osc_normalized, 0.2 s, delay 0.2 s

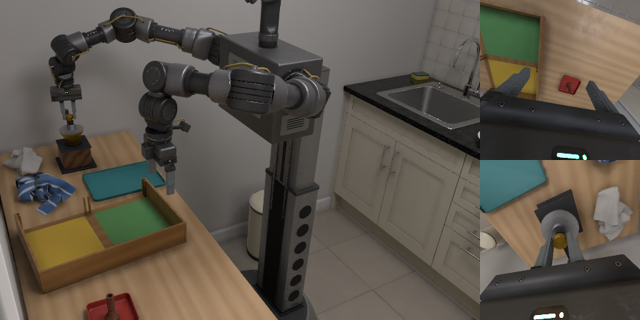R 599 -535 216, 0 0 -100, 98 -20 0, 26. L 538 233 326, 0 0 -100, 0 100 0, 110. Base. Camera 957 1265 1010, -48 -73 -49, -85 52 5

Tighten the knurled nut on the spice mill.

[0.000, 0.000, -0.003, -0.007, -0.010, -0.660, 1.00, 0.000, 0.000, 0.000, 0.000, 0.000, 0.000, -1.00, 0.000, 0.000, 0.000]
